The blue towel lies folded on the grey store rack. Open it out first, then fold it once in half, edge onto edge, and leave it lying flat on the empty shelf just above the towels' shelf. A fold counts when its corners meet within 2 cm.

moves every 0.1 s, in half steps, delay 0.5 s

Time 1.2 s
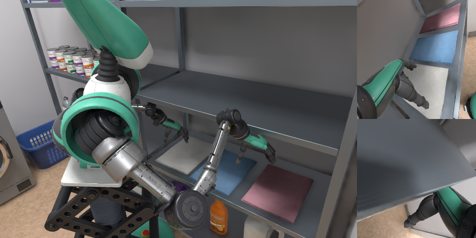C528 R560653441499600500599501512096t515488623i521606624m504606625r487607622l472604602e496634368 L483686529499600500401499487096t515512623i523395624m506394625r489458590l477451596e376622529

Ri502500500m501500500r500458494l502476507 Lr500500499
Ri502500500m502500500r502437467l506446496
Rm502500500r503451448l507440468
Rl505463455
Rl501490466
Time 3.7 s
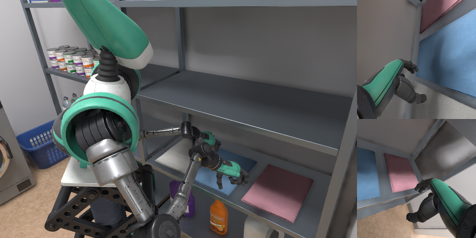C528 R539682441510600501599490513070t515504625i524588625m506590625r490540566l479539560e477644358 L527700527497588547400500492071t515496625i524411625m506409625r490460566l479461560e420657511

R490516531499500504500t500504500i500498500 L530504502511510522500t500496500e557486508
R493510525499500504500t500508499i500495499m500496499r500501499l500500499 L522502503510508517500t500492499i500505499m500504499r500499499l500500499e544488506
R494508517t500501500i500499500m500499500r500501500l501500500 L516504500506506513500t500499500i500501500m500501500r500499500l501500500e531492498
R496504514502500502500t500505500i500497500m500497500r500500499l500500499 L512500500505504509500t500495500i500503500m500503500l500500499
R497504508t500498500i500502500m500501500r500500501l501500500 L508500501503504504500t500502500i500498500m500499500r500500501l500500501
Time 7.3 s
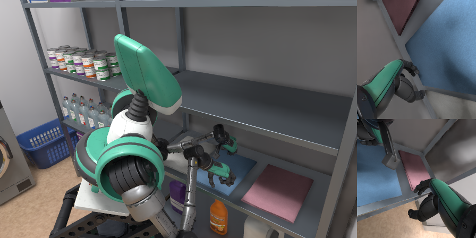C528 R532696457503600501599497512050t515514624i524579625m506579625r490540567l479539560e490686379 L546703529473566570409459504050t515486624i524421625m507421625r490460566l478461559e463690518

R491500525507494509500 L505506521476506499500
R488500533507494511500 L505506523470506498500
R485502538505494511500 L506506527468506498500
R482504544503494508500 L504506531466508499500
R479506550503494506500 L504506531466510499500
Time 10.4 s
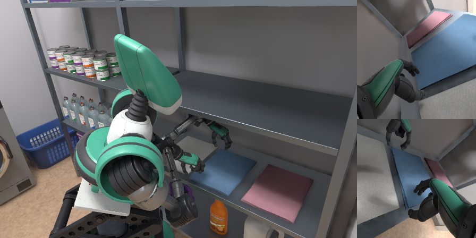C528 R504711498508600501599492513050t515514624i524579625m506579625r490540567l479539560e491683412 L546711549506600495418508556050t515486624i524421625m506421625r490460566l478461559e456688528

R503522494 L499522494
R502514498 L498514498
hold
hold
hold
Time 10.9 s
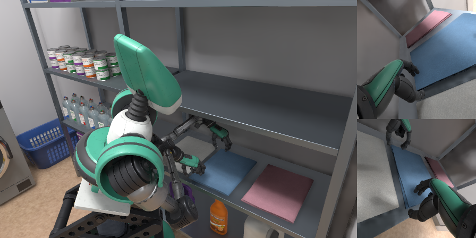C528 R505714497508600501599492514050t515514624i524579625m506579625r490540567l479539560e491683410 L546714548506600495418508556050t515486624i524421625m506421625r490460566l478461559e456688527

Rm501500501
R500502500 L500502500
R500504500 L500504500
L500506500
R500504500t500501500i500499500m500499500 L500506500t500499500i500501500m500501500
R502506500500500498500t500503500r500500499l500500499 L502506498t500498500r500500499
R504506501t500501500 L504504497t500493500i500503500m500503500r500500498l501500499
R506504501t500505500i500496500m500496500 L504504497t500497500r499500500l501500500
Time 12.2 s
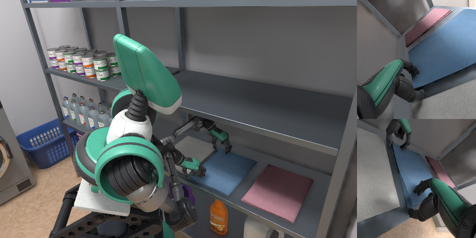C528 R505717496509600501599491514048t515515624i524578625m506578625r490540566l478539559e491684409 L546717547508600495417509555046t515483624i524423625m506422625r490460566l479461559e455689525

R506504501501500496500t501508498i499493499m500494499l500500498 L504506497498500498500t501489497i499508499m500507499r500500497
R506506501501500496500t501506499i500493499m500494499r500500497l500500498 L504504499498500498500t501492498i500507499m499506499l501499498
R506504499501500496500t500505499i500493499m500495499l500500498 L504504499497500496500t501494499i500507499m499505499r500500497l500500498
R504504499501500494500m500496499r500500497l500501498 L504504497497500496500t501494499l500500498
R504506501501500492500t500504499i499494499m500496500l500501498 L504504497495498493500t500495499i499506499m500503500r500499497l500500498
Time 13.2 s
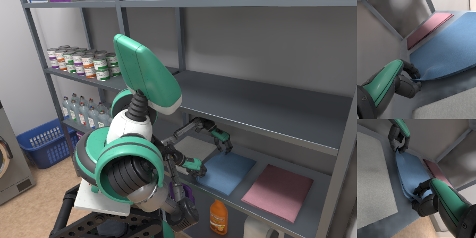C528 R509717497516599503598483514009t516539621i524563624m506563622r491540559l479540553e492684408 L549718545513599491418516556011t516462621i523435624m506437623r490460559l479460553e455689524

R502506498t501507498m499496499r500502499 Lt500493498i499506499m500504499r500499499
R502506498500500500500 L500504500500500500500t500492498m500505499
Rt501508498i499494499m500496499
Lt500491497i499506498m500505498
Rt501509497i499494498 L502506500i499507498m500506498
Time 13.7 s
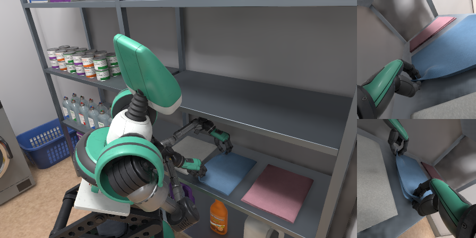C528 R510718497524597504596476514005t515540621i523560624m506559623r490541557l478542551e492683408 L550718544520597486419524554005t516460621i523440624m506440623r490458557l478459551e455690522

R502504500i499493498m500495499 L502504500
R504490499 L504490499t500491497
R508476499m500495498 L507474495i499507498
R510464497t501510497m500495498 L509462493t500490497
R510456499 L507456493
R508462499i499493498 L505462495i499508497m500505498
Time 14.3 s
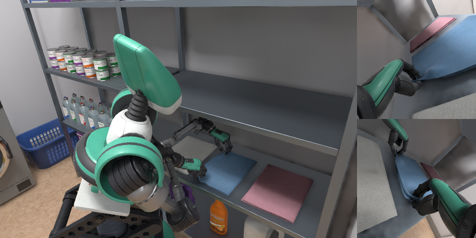C528 R511718497524597504596475514003t515540622i523559625m506558623r490543556l478542551e492683408 L550718544520597486420524554003t516459622i523441625m506441624r490457556l478459551e455690522

R506472499t501511496i499492497m499494497 L504472497t500489496m500506498
R504484499 L502484498i499509497
hold
hold
hold
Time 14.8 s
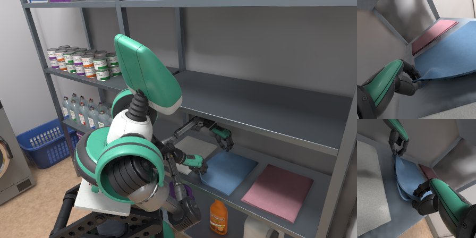C528 R513711497524597504596476514003t515540622i523559625m506557624r490543556l478542551e494683408 L552711543520597486419524554003t516459622i523441625m506443624r490457556l478459551e457689523

R496500499 L498500502
R494500499t501508497i499494498m500496498r500500501l500499501 L496500503t500492497i499507498m499504498r500500501l500500501
R494500499t500498500i500500499m501502500r500500504 L494502503t499502500i500500499m500498500r500501504l501501503
R494502499t500493502i500503500m501504501r500499506l501497505 L496502503t499507501i500498500m500496501r500502508l501502507
Rt500489502i500506500m500507501r500498508l501498507 Lt499511501i500494500m500492501r500501505l500501504
Rt500489502i500507501m500506501 L498500502t499511502i500493501
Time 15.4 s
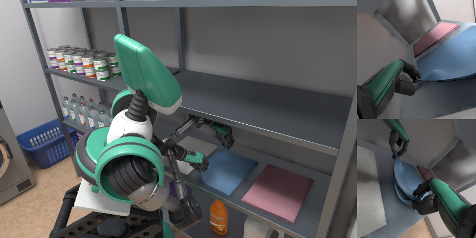C528 R513707497524597504596476514003t515540622i524558625m506557624r490543556l478542551e494682409 L552707543520597486419524554002t517459623i524441625m507443624r490457556l478459551e457689524

Rt500494500i500504500r500498503 Lt499506501i500496500r500500502l500500502
Rt500499500i500501500r500499501l500500501 Li500499500m500499500l500500502
Rr500500501l500500501 Lt500499500
Lr500500502l500500501
hold
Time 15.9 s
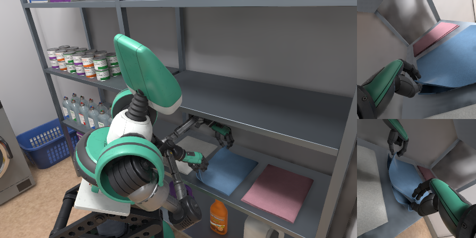C528 R512708497524597504596476514019t515530624i524564625m506564625r490541565l479539558e494682409 L551708544520597486419524554019t515470624i524436625m506436625r490459563l478460556e457689524

Ll501501501
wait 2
R498500500499500504500t500497500i500503500m500503500 L500500500
R496500499499500506500e504498503 L500500502
R494502501499500508500t500494500i500505500m500505500 L501502504
R496502501499500510500t500497500i500502500m500502500
R496504499499500510500t500494500i500505500m500505500 L500502502
R496504499499500508500t500498500i500502500m500502500 L500504502
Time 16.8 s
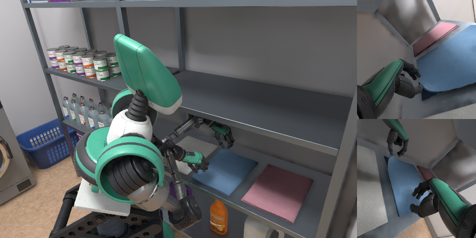C528 R512708497524597504596476514022t515529624i524565625m506565625r490540566l478539560e494682409 L551708544520597486419524554021t515471625i524435625m506435625r490459566l479461559e457689524

R496506499499500508500t500494500i500506500m500506500 L499506504
R496508499499500508500t500498500i500502500m500502500 L502506502502500502500
R496512499497500510500t500493500i500506500m500506500 L502508502
R498516500497500508500t500495500 L500512502502500502500
R498520500499500506500m500504500 L500516502
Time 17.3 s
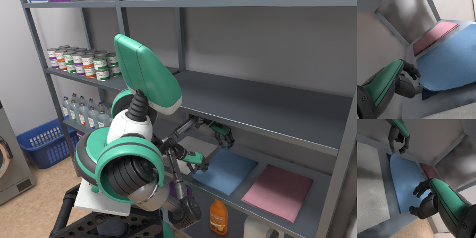C528 R511708497516599503598484514035t515522624i524572625m506572625r490540566l478539560e494682409 L551708544520597486419524554021t515471625i524435625m506435625r490459566l479461559e457689525

R498522500501500506500 L500518500502500502500
R498522500 L501520496
R500522500 L501520496502500500500
R500514500
L498504498
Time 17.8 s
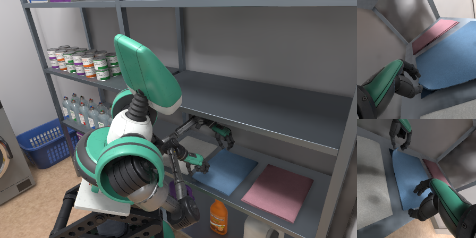C528 R510712497509600501599491514049t515515625i524578625m506578626r490540566l478539560e492683410 L551711545518598487419522554021t515471625i524435625m506435625r490459566l479461559e457689525

hold
L500500500t500497500i500502500m500503500
Lt500496499i500501500m500501500
Lt501491498i499504499m500504499r500500498l500500499
Lt500499500i499500500m500501500r500501500l500499500
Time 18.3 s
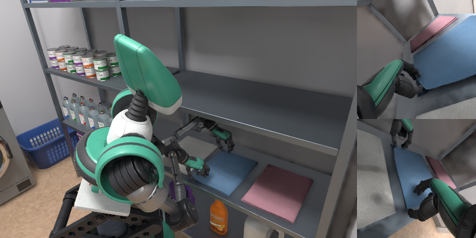C528 R510716497507600501599493514050t515514624i524579625m506579625r490540566l478539560e491684408 L552715545518598489419521555021t515471625i524435625m506435625r490459566l479461559e456689524

Ri500501501 Lt500496499i500502500m500503499r500500499l500500499
Lt501491497i500504499m500505498r500500497l500500498
Lt502485495i500508498m500507497
Lt500504502i500500501m500500502r500500502l500500501
Lt499507502i500498501m500497502
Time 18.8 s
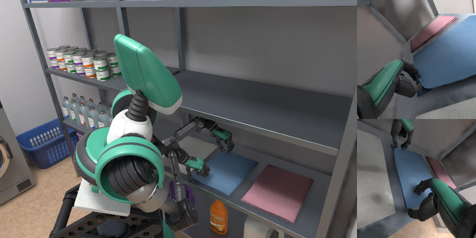C528 R510716497507600501599493514050t515514624i524579625m506579625r490540566l478539560e491684408 L552715545518598489419521555012t515465623i523438625m506438625r490459565l479461559e456689524

Lt500499500i500502499m500501500r500500501l500500501
Ri500501500 Lt501487496i499507498m500507497r500500497l501500497
Ri500501499 Lt501486495i499507498
Lt499506502i501501501m500502501r500500502l500500502
Lt500503501i501498501m500499501l500500503
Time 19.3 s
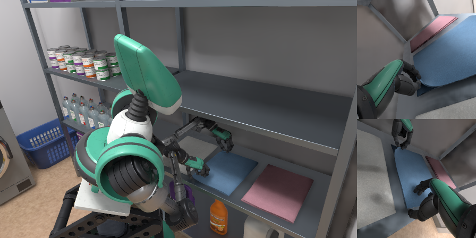C528 R510716497507600501599493514050t515514624i524579626m506579625r490540566l478539560e491684408 L552715545518598489419521555007t515462623i523440625m506441625r491460565l479461559e456689524

Lt500496499i500501499m499502499r499500501l500500501
Lt501486495i499505498m499505497r500500497l500500497
Rm499501499 Lt501485495i498507498m499507497r500500497l501500497
Lr500500497l501499497
Li499506498r500500497l501499498
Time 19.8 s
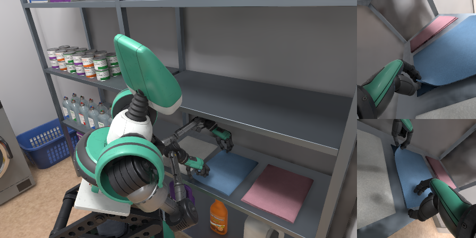C528 R510716497507600501599493514051t515514624i524580625m506579625r490540566l478539560e491684408 L552715545518598489419521555003t515461623i524443625m507444625r491460565l479461558e456689524

Li499507498l500500498
Rm500500501 Lt502488495r500500497l500500498
Ri500500501 Ll500500498
Rm501499501 Lr500499497l500499498
hold
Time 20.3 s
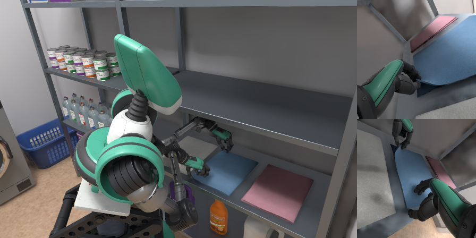C528 R510716497507600501599493514051t515514624i524580625m506580624r490540566l478539560e491684408 L552715545518598489419521555000t515457623i523443625m505448623r490460562l479460555e456689524

R500502500 Ll500499499
R500504500498498502500 Lr499499499l500499499
R500506500i499500499
Rt500503500i500497499m500497500 Lr499499499
R502504500500500500500t500505500r500500499 Lr500499499
R504504501500500498500t500502500i500498500r500499500 Lr500498499
R504504501t500501500m500499500
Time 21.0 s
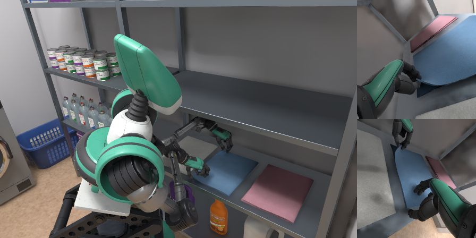C528 R510717497507600501599493514051t515514624i524579626m506579625r490540566l478539560e491684408 L552715545518598489419521555000t515456622i524442625m505450622r491459557l479459552e456689524

R506506501t500507499i500497500m500496499r500500499l501500499
R506506501500500500500t501514498i500494500m500494499r500500497l501500497
R506504501500500498500t501518496i499492499m500492498
Rt501514497i499492499m500492499r500500497l501500497
Rt501509498i499493499m500493499r500500497l501500497
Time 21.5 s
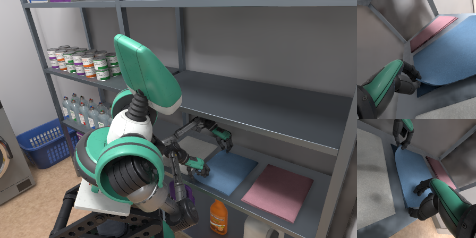C528 R510717497508600501599492515045t515517625i524577625m506577625r490540566l478539560e491684408 L552715545518598489419521555000t515456622i524442625m505450622r490457556l478458551e456689524

Rt500503500i500495500m500496500r500500497
Rt500498501r500500497l500500498
Rt499496502i500498500m500500501r500501497l500500498
Rt500496502l500501499
Rt500497501i500499500m500500501r500502499
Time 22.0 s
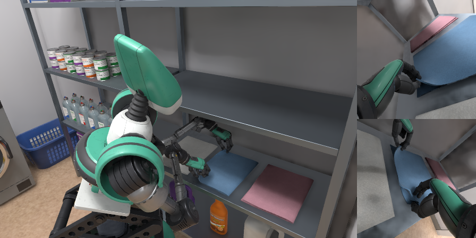C528 R512717497509600501598491515016t516536621i523568624m506566623r490540562l479539556e492684408 L552715545518598489419521555000t515456622i524442625m505450622r490457556l478458551e456689524

Rt500498501r499502500
Rt500498501r499501502l500500501
R500504500t500498501r500500502
R502506500t500497501i501500501m500502501l500500502
R504506501500500500500t500499500i501502501r500499506l500499506
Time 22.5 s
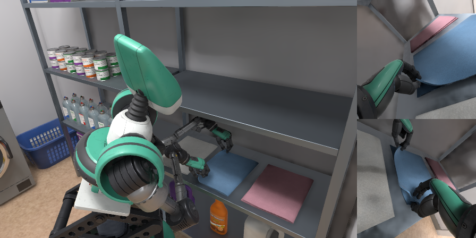C528 R512717497509600501598491515019t516532623i523567625m506565624r490541558l479540553e492684408 L552715545518598489419521555000t515456622i524442625m505450622r490457556l478458551e456689524

R506504499t500497500i501500501m500502501
R506504499499500504500t499500500i500501500
R508502499498502514500t500505499i500499500m500499500l501500500
R506502501495502522500t501511497i499497499m500497499r500500498l501501498
R506504501495500526500t502516495i499494498m500495498r500500497
R506504499497500526500i499495499r500500497l501500497
R504504499497500520500t500506499i500497500r500500497l501500498
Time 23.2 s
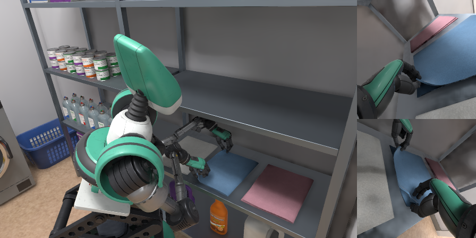C528 R512717497510600501598490515021t515529624i524566625m506565624r490540565l478539559e492684408 L552715545518598489419521555000t515456622i524442625m505450622r490457556l478458551e456689524

R500504498496500514500t500502500m500499500r500500497l500500498
Rt500500501i500500501m500499501r500500497l500500498
Rt500498501m500500501r500500497l500500498
Rt500497501i500501501m500500501l500501498
Rt500497501r500501499
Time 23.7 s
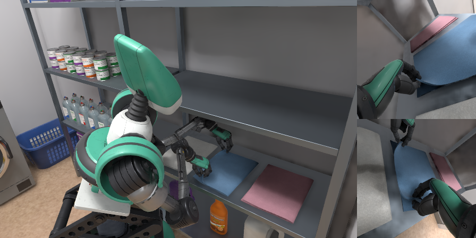C528 R514717497493600499599507515005t516542621i523561623m506561623r490540563l479540557e492683410 L552715545518598489419521555000t515456622i524442625m505450622r490457556l478458551e456689524

Rt500497501m500501501r500501500l500501500 Lt501490496
Rt500497501i501502501r500501502l500500502 Lt501497499i499504499m501497502r500502504l501501503
Rr500500503 Lt500506501i500500499m501492503r500504505
Rt500498501r500500503l501499503 Lt500509502i500498500m501491503r500502508l501502507
Rr500500503 Lt500510502m500491502r500501506
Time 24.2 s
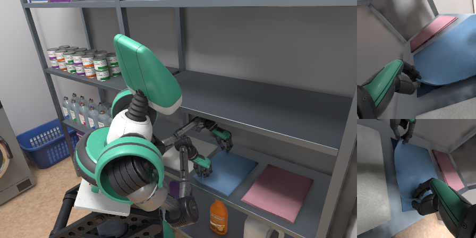C528 R514716497488599498598512514007t515539622i523561624m506561624r490540559l479540553e492683411 L552715545518598489419521555000t515456622i524442625m505450622r490457556l478458551e456689524

Lt500506501m500493502
Rl500500501 Lt500505500i500497500m500492501r500500502l500500502
Rr500499501
Rl500500501
Rr500500501 Lm500501500
Lt500503500i500497500m500500499
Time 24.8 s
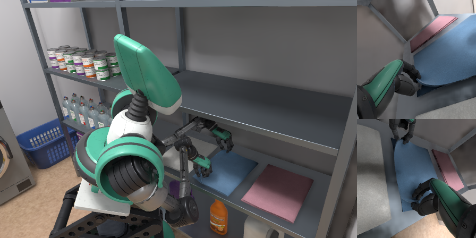C528 R514716497488599498598512514011t515535624i523561625m506561624r490541562l479540557e492683411 L552715545518598489419521555009t515464624i524439626m506442625r490460564l479461558e456689524

Li500498500
Lm500499500
hold
L498500498t500501500i500499500
L493500495
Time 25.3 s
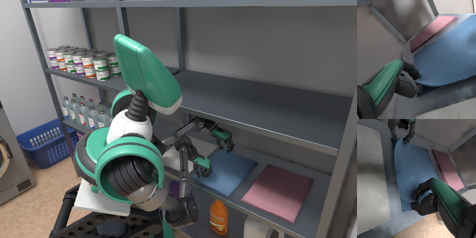C528 R514716497488599498598512514011t515535624i523561625m506561624r490540564l479540558e492683411 L552715545518598489419521555019t515469624i524436626m506435626r490460566l479461560e456689524

Rl500499501 L489502490
L487502490e492506487
L491500493
L495500495
hold
hold
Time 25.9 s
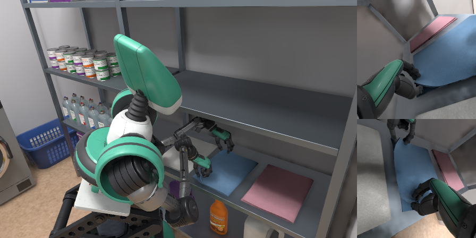C528 R514716497488599498598512514011t515535624i523561625m506561624r490541564l479539558e492683411 L550715544518598489419521555024t515472624i524434625m506434625r490460566l479461560e455690523

hold
Rr500500501 L503500496500500502500t500503500i500497500m500497500
Rt500499500 L505500493
Rt500498500i500501501m500500501 L504498488t500504500i500496500m500496500
Rr500500501l500500501 L502498486i500498500m500498500
L500498488
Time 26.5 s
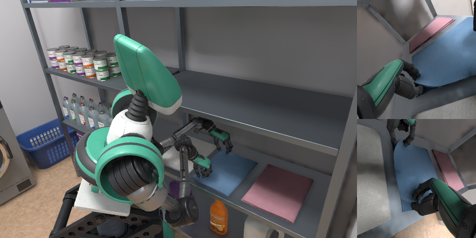C528 R514716497488599498598512514011t515535624i523561625m506561624r490541564l479539559e492683411 L549715543518598489419521555024t515472624i524434625m506434625r490460566l479461560e454690522

Rt500499500 L499500494t500497500i500503500m500503500
Ri501502501m500501501 Lt501493499i500503499m500503499r500500499l500500499
L498502502t501487497i499506498m500506498r500500497l500500497
R496508499501500496500e507498495 Lt502483495i499508498m500508497
R496508499501498492500t500503500i501499500m500498500e511496491 L497502504t501487497r500500497l501500497
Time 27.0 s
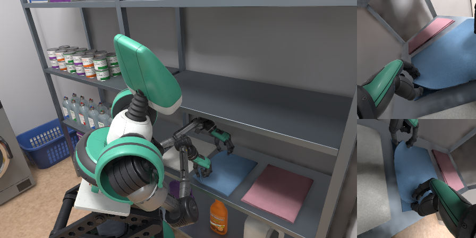C528 R514716497488599498598512514013t515533624i523560625m506561625r490541566l478539560e492683411 L550715540517598489419520555032t515477624i524430625m506430625r490460566l479461560e454691521

R498508500501498490500t501506498i500498499m500498499r500500499l501500499e513496490 L497502504r500500497
R500510500502500488500t501512496i499495498m500495498r500500497l501500497e515494492 L496502503t500496500i500503500m500503500l501499498
R500508500502500488500t502516495i499493498m500493498e517494492 Lt500496499i500503500m500503500r500500497l500499498
R500506498502500488500m500494498r499500497l501500497e515492494 L498500502t500496499i500504500m500504500l500500498
R500508498501500490500r499500497l501500497 Lt500494498i499505499m500505499r500499497l500500498
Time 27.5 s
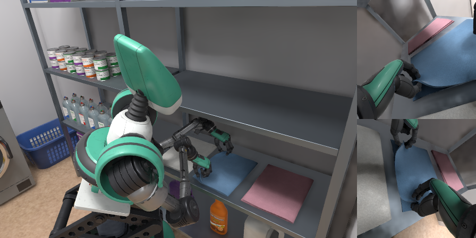C528 R514716497490600499598510514013t515532624i523560625m506561625r490541566l478539560e492683411 L549715540517598489419520555008t516461621i523438623m506438623r490460563l479461557e454691521

R500508500501500492500i499494498r500500497e512492498 Li499505499l500499498
Rt501513495m499495498r500500497l500500498e512494500 L500502500t500493498i499505499m500505499r500499498
Rr500501497l500500498 Lt500492498i500506499r500499498l500499499
Rl500501498 Li500506498l500499499
R500506498r500501498 Lt500491497i499507498m499505498r499499499
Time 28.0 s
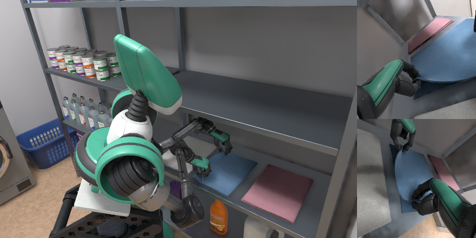C528 R514717497501600500599499515003t516539623i523556624m507556624r490541562l479539556e496681409 L548716541517598488419520554003t516459621i523441624m506441623r490460559l479460553e453691521

Rr500501498l500501499 Lt500490497i499507498m499506498r499498499
Rl500501499
R500504498r500501499 L500498500t500490496
R503494496501500494500l500501499 L502488498t500489496i499508497m500507497
R506480497502500488500r499501499l500501499 L505476495
R508468497502500484500i499493498 L507466493
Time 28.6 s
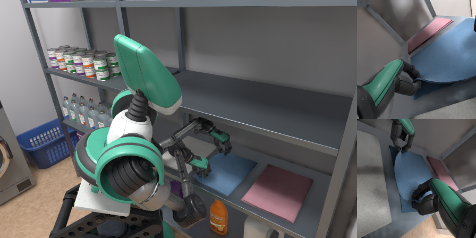C528 R514717498504600501599496515003t515539623i523556624m506557624r490541558l479540552e498680409 L548716541517598488419520554002t516459622i523442625m506442624r490458556l478458551e453691521

R506460497502500482500m500494498 L507464495
R504466497502500484500 L506468497
R504474499502500488500 L504476497
L503486496498500500500
R500494500
hold
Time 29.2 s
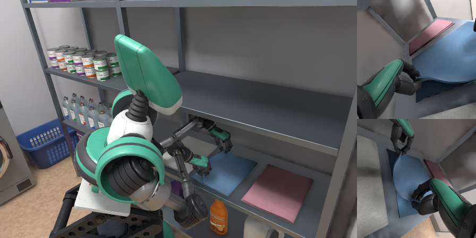C528 R516713497511599502598489515003t515539623i524557625m506556624r490543556l478541551e500679408 L549712540517598489419520555001t517459623i524442625m506443624r490457556l478458551e454691522

hold
hold
hold
Rt501514495
hold
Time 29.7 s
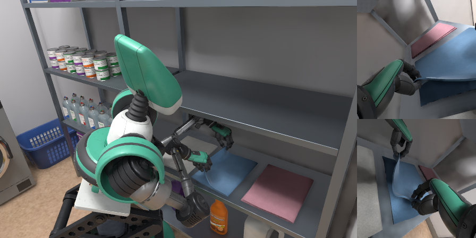C528 R517707497520598503597480515003t516539623i524557625m506556624r489543556l478542551e501678409 L550706539517598488419521554001t516459623i524442625m506443624r490457556l478458551e456690523

R500500500500500498500
Ri498492497m499494497
hold
hold
hold
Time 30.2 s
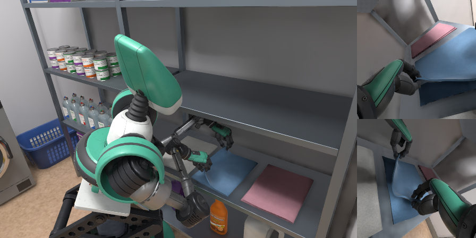C528 R517707497519598503597480515003t516539623i524557625m506556624r489543556l478542551e501678409 L550707539517598488419521554000t516459623i524442625m506444624r490457556l478458551e456690523

hold
R505482491 L508484497500498500500
R511464479502498500500e519490480 L519466490498496498500
R523452467504496503500e529486466 L533454482497494496500
R534450458502494502500 L544454474497492494500
R549452448502494500500 L557454463497490492500
R560454441 L569456455495490489500e535492497
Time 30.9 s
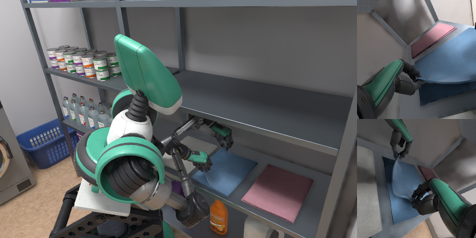C528 R517707497520598503597479515003t515539623i523557625m506556624r489543556l478542551e501678409 L550707539517598488419521554000t517459623i524442625m506445624r490457556l478458551e456690523

R567462436 L573464449496490487500e533492494
R571470435500502498500 L574472447496490485500e527492496
R576480433 L574480443496490485500e525494493
R577486434498504498500 L576486442496490483500m500505498e523492497
R577494434498506498500 L577496440496490481500e523494491
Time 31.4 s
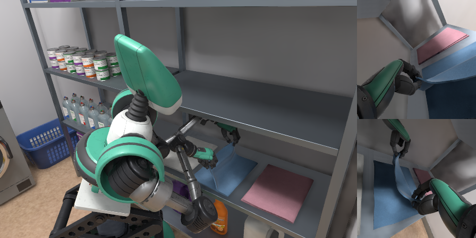C528 R524696488519598506596480518003t515539623i523557625m506556624r489543556l478542551e507675399 L560696534522597487417525549000t517459623i524442625m506445624r490457556l478458551e463689521

R577500434500510498500 L576502442496490481500i498508498e521494491
R577508434500512498500 L574508441496490481500e523494491
R579512436500512498500 L574514441496490481500t500488495e523490493
R577520436502512498500 L574524441499490480500t500487495i498509497e525490493
R575528437502514500500 L572530443499488480500e527486498
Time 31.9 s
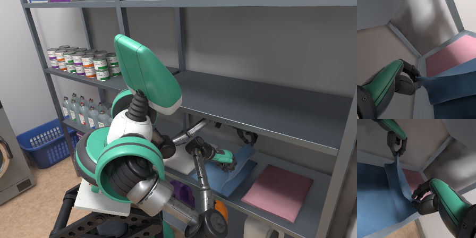C528 R546689469521598506596478517003t515539623i523557625m506556625r489543556l478542551e512670378 L582689518535592485417538540000t517459623i524442625m506445624r490457556l478458551e472686520

R573540439502516502500 L570542445500486482500e531484496
R572544443502516502500 L567546450502486484500m499505498e538480489
R563554448501514504500 L561554454502486486500e538484471
R555558453501514504500 L554558461504486488500m500506497
R541558463501512506500 L543558467505488493500
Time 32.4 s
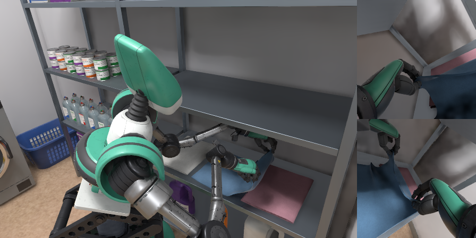C528 R566692453523597505597477507003t515539623i523557625m506556625r489543556l478542551e511666366 L603693502550585487421552532000t517459623i524443625m506445624r490457556l478458551e479683518

R530554474501508506500 L531550476504488497500
R520544485501504506500 L520540485504490499500
R512534489499504504500 L513532490504492501500
R505520495 L507516495
L502506498
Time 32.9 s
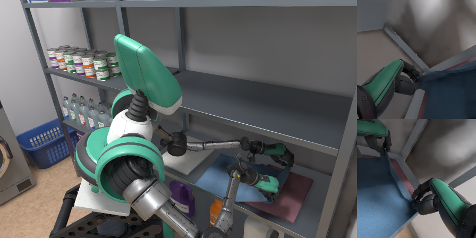C528 R582703440520598504598480495003t515539623i523557625m506556625r489543556l478542551e510666363 L618704490560580493423560524000t516459623i524443625m506445624r490457556l478458551e487680513

R498504500500500502500
hold
hold
R496502499
R496498499498500498500 L498496502
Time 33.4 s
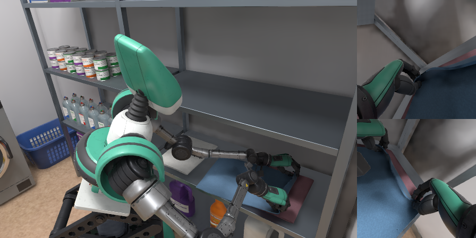C528 R587713436516599504598484491003t515539623i523557625m506556625r489543556l478542551e509668364 L623714486561579500423560520000t517459623i524443625m506445624r490457556l478458551e493677502

R496492499499500492500 L496488501498502498500
R494484501500498488500e498496488 L492478499496502497500
R492474503498496482500 L486468498494504497500
R490464501497494475500 L480458495493506495500
R490456499498494471500 L475448493491508495500
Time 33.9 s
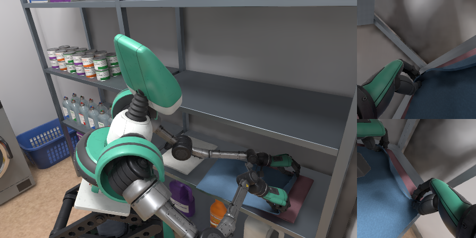C528 R587713436516599504598484491003t515539623i523557625m506556625r489543556l478542551e509668364 L623714486561579500423560520000t517459623i524443625m506445624r490457556l478458551e493677502

R488450496498494467500 L471440490490508497500
R487444492501494464500 L463434487490510499500
R484440486501494464500e483490463 L456430484490510501500e472510541
R483436478501496464500e481486459 L448426479492510503500e474504557
R482434469501498464500e478484457 L439428474495510507500e476500559
